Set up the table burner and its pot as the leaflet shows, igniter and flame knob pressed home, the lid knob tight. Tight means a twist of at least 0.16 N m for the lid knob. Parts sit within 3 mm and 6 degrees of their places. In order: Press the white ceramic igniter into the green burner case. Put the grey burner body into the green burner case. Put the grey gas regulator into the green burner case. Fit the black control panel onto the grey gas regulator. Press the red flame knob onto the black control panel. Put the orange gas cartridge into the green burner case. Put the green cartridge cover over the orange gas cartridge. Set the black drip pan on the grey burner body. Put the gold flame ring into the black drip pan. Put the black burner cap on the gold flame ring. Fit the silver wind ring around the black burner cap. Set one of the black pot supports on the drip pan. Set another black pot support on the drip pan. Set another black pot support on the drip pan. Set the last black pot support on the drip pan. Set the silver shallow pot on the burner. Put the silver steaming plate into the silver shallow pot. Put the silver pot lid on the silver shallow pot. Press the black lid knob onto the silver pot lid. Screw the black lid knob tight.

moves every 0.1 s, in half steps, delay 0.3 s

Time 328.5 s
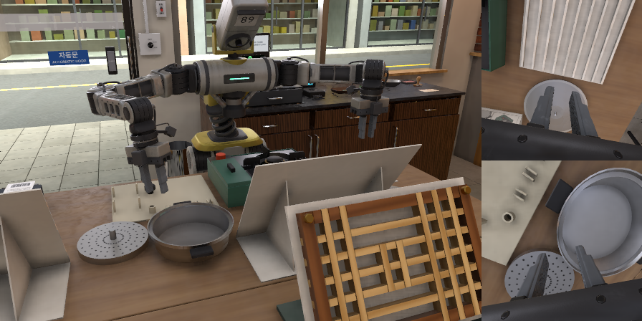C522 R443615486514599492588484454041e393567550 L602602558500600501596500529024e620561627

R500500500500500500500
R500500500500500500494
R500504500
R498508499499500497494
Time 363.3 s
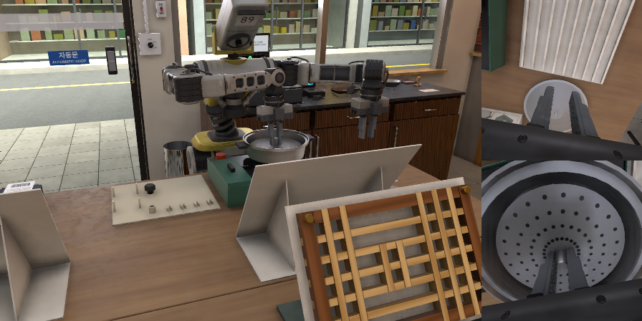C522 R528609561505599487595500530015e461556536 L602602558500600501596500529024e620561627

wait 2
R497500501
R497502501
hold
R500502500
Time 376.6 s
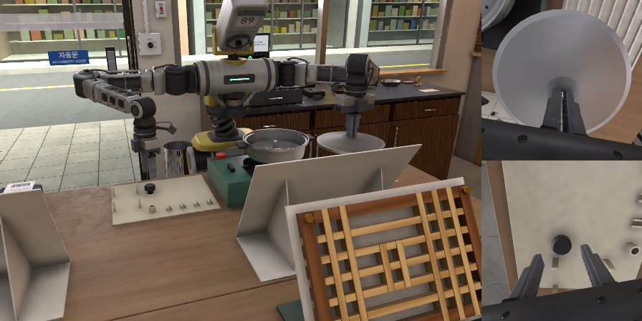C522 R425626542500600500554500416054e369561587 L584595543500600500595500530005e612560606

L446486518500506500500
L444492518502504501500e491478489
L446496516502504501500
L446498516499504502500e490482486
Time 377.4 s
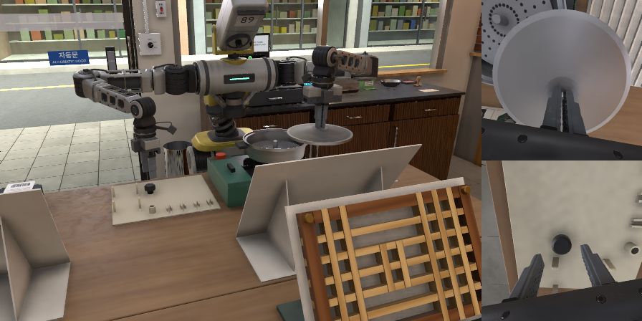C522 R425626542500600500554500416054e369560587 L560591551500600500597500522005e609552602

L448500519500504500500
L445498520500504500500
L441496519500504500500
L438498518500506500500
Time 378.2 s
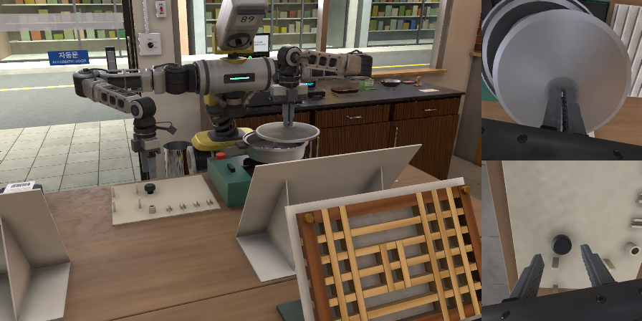C522 R425626542500600500554500416054e369560586 L535591559501600500599499515005e600550590

L492512504
L499512504
L499508502
hold
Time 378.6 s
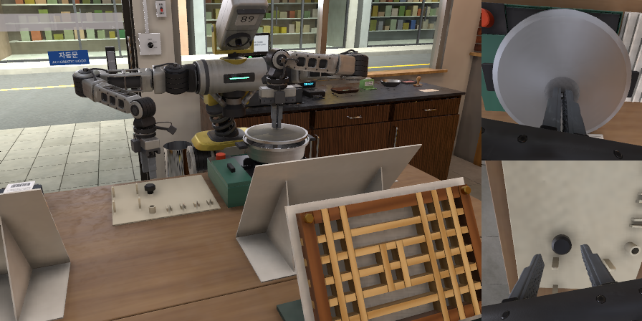C522 R425626542500600500554500416054e369560586 L528593561501600500599499513005e595549586

L500498500
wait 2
L500500500
L501502498
L499502497
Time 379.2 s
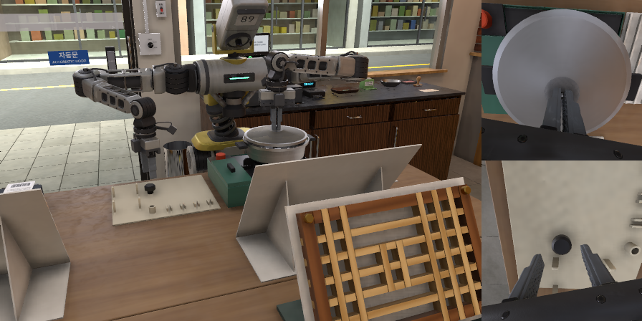C522 R425626542500600500554500416054e369560586 L528595562500600500599500513005e595550585

L499502497
L501502498
hold
L500502500
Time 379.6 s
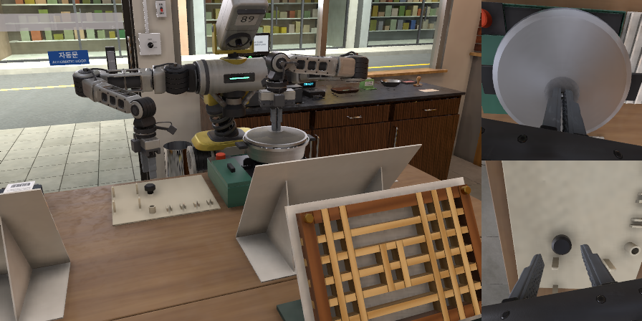C522 R425626542500600500554500416054e369560586 L528596561500600500599500513005e595550585

L500502500
L500502500
L500502500
L500502500
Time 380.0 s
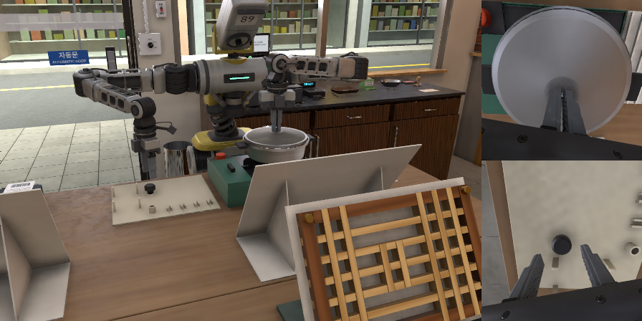C522 R425626542500600500554500416054e369560586 L528597561500600500599500513005e595550585

L499502502
L500502500
L500502500
L500502500
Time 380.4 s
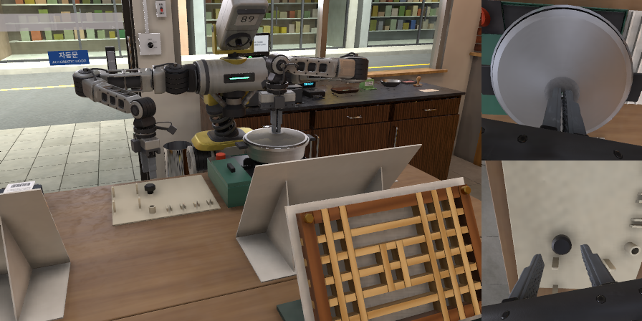C522 R425626542500600500554500416054e369560586 L528597561500600500599500513005e595551585

L500502500
L500504500
L500504500
L500498500
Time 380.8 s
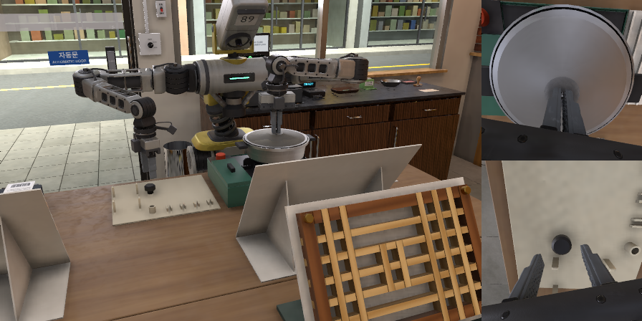C522 R425626542500600500554500416054e369560586 L528598561500600500599500513005e595551585

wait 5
L500500500
L499500502
L499502502
hold
L500504500
hold
L499506502
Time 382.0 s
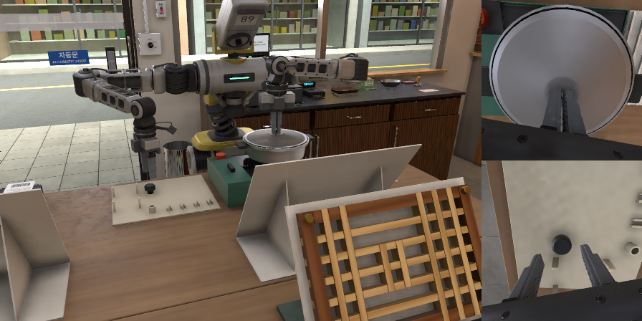C522 R425626542500600500554500416054e369560586 L528598561500600500599500513005e595551585

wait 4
L500502500
L500502500500500500515
L499500502500500500511
hold
L500500500
hold
hold
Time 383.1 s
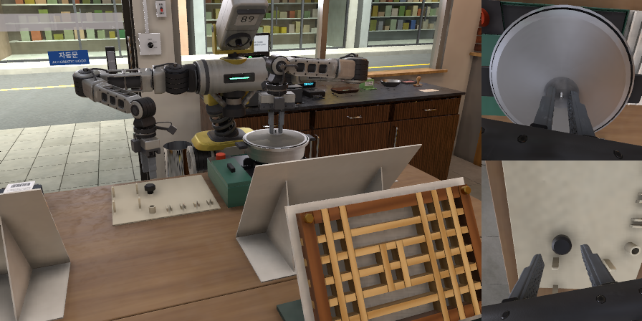C522 R425626542500600500554500416054e369560586 L528598561500600500599500513016e595551585

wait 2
R500502500500500500494 L500492500
R498504499 L500484500
R498508499 L502472501
R500510500 L510466503
R502510501 L529472507500498500500
R502512501 L546486513500496500500
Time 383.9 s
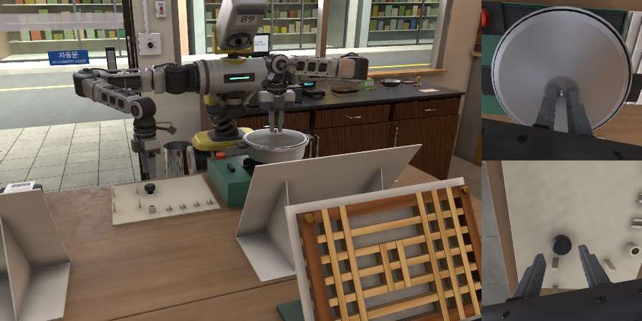C522 R425627542500600500554500416048e369560586 L528596561500600500599500513016e595551585

R500512500 L556494516500494500500
R498512499 L560498517500494500500
R498512499 L560500517500496500500
R497512501 L560500517500496500500
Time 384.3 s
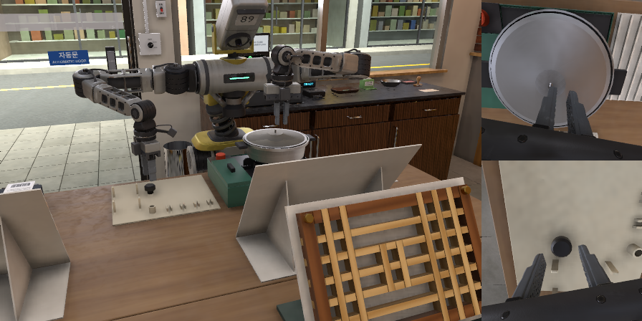C522 R425629542500600500554500416048e369560586 L532591562500600500599500514016e599549590

R497512501 L560500515500494500500
R497512501 L563500514500494500500
R500512500 L565498514
R501512498 L564498516501496498500
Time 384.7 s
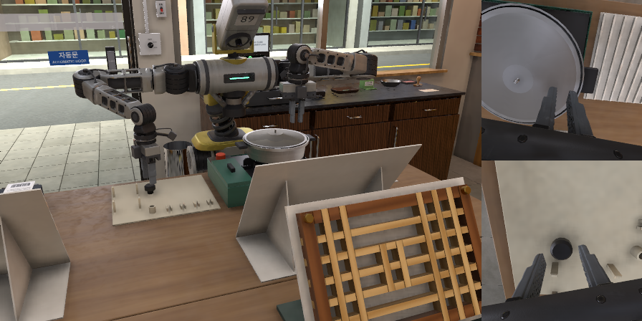C522 R424632542500600500554500416048e369560586 L547591566500600500598500518016e609551601

R500512500 L563498520501494498500
R497512501 L563498520500494500500
R497512501 L562498518502494501500
R500512500 L560498515e515502557
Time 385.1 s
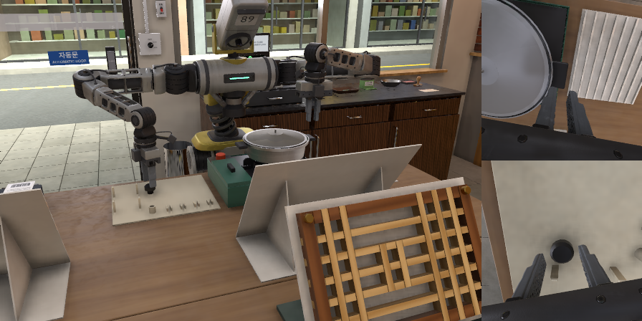C522 R424634542500600500554500416048e369561585 L559590569500600499598500521016e615553613

R500512500 L562498516500496500500
R500512500 L562496518498494499500
R500510500 L555496518
R500508500 L544498512501496498500
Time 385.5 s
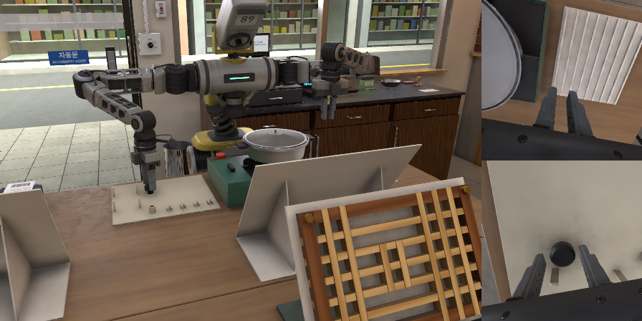C522 R424637542500600500554500416048e370561584 L574590574499600500597501526016e619555627

R500506500 L531500508
R500504500 L520500504
hold
L502500501
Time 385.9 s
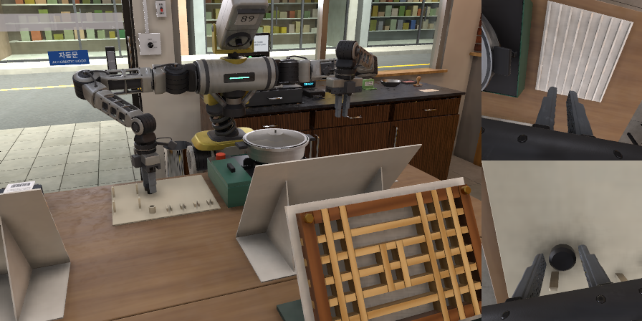C522 R424639542500600500554500416048e370561584 L586589577500600499596501529016e621556637

hold
hold
R500500500500500500490
R499502497
hold
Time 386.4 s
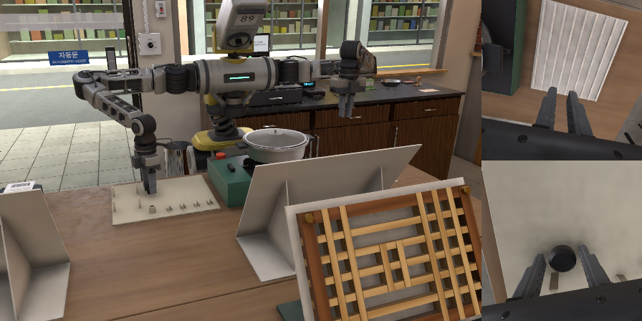C522 R424640542500600500554500416048e370561584 L589589578500600500596500529016e621556639

hold
R500500500500500500462
hold
hold
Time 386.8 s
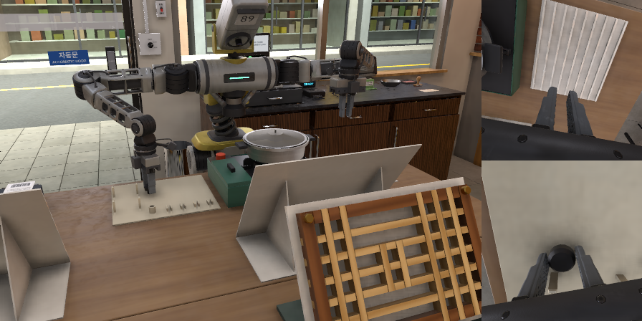C522 R424640542500600500554500416038e370561583 L589589578500600500596500529016e621556639

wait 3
R500488500500498500500
R502476501500496500500
R503462503500492500500
R507452504500488500500
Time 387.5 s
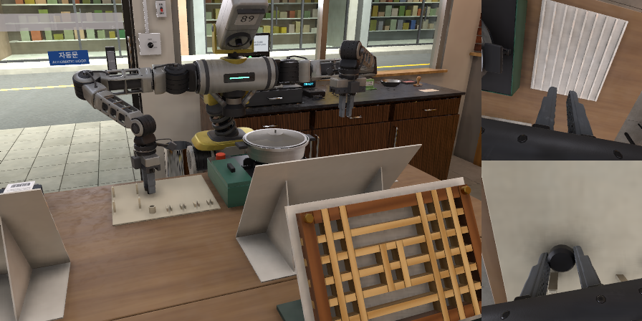C522 R424640542500600500554500416035e370561583 L589589578500600500596500529016e621556639

R514448502500482500500
R524450504500474500500
R534450505500468500500
R542450507500466500500
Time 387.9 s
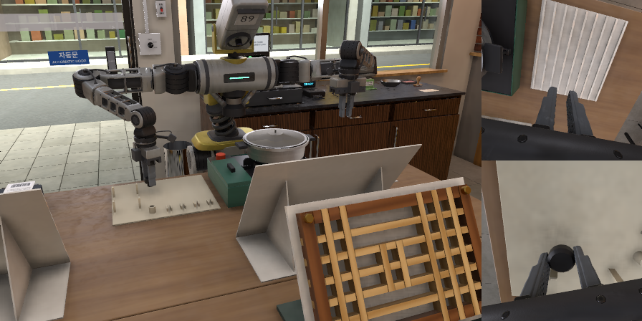C522 R424632542500600500559500419035e369560585 L589589578500600500596500529016e621556639

R544452508500466500500
R544454508500466500500
R542456507500466500500
R541460505500466500500
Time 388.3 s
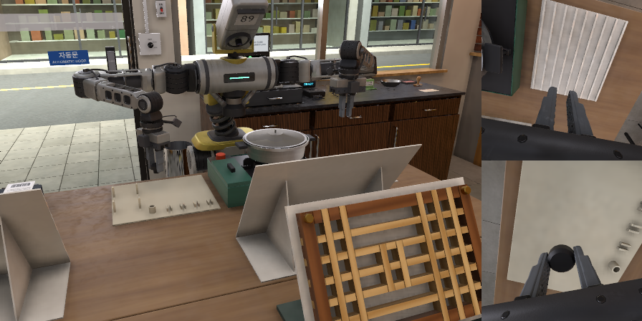C522 R431621544500600500575500434035e370560582 L589589578500600500596500529016e621556639

R538460506502466501500
R539460508502466501500
R543462510500466500500
R547468511500466500500e532490452 Le499500502
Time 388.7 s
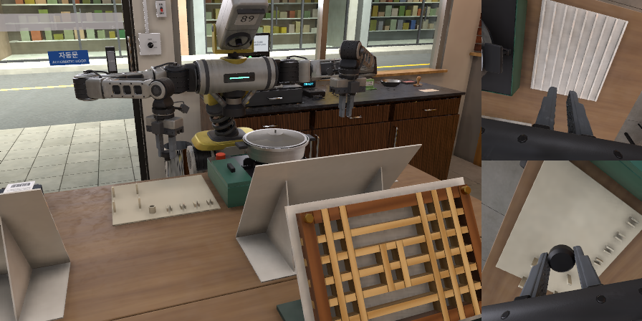C522 R441611545500600499590500456035e374561573 L589589578500600500596500529016e621556639

R549472510500466500500
R552474508500466500500
R554476509501466498500
R556478509501466498500
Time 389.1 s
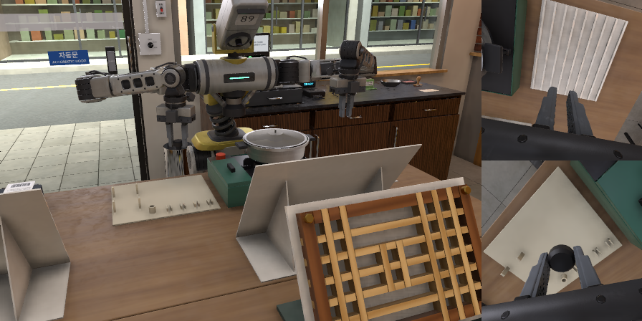C522 R449604547500600499597500478035e381560563 L589589578500600500596500529016e621556639

R557482512500466500500
R557486512500466500500
R558484510500466500500
R558480508500466500500
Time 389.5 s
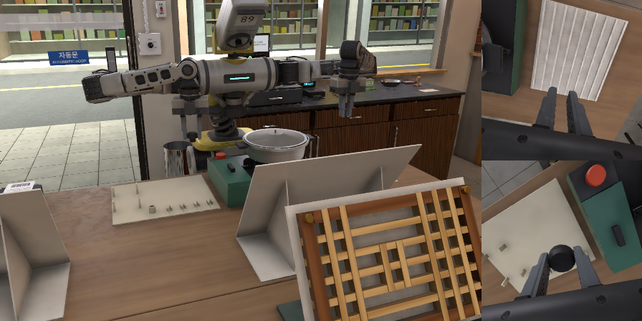C522 R462598549500600500600500507035e391558551 L589589578500600500596500529016e621556639

R556480509500466500500
R556482509501466498500e559480475
R558480510501466498500e557464480
R558478508500466500500
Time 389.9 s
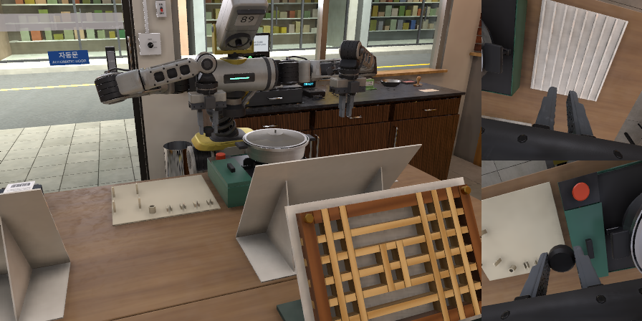C522 R473595551500600499596500530035e405556542 L589589578500600500596500529016e621556639

R556480508500466500500e562476484
R556484509500466500500
R555488511500466500500
R558494510501466498500e558482496
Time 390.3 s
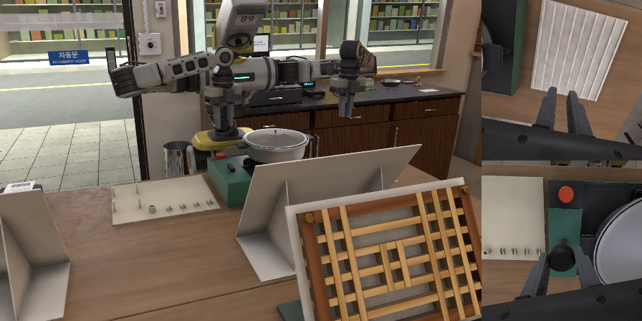C522 R487590554500600500583500556035e419550536 L589589578500600500596500529016e621556639

R558498508501466498500e552472500
R556498508500466500500
R556498509498466499500
R556500509498466499500
